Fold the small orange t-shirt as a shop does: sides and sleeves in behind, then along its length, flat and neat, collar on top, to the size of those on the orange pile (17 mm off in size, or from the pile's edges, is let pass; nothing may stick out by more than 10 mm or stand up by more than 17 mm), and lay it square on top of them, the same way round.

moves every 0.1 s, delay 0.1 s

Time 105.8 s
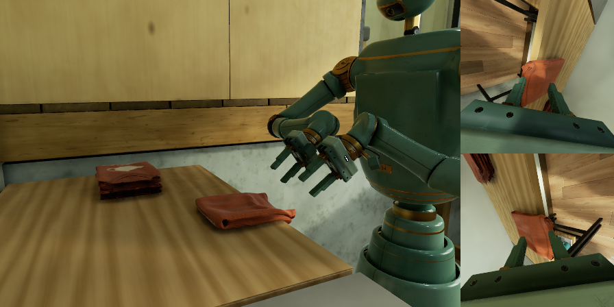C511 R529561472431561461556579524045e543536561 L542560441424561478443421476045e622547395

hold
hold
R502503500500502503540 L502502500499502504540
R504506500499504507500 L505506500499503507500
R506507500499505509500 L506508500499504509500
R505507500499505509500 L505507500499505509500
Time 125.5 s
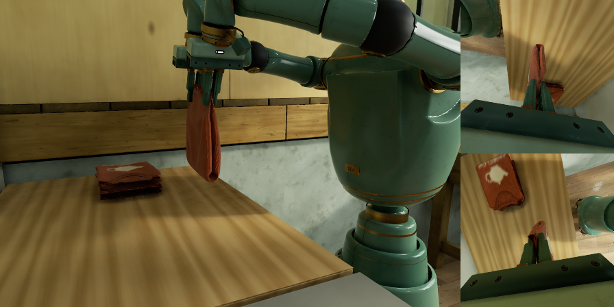C511 R470508458485597522593506537007e511476506 L482506427483594530407495463006e558475391

B522495498
B522495498
B522495497
B522494497
R501499501 B522494497
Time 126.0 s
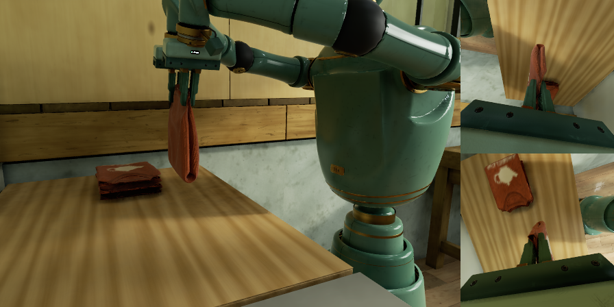C511 R458508457486597522593506536007e499476505 L470506426483594530407494464006e545475390

B523495497
B523495497
B523495497
B522495497
B522495497
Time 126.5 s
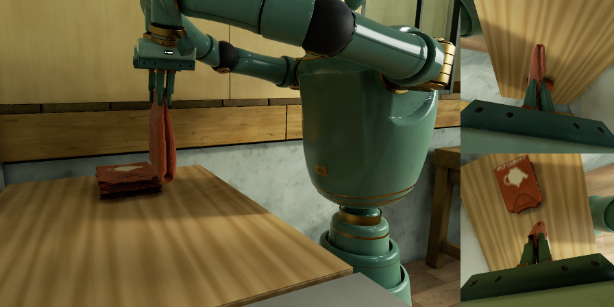C511 R446508457486597522593506535007e487476505 L457506426483594530407494465006e532475389

B522494498
B522494498
B522495497
B521495497
B520495498
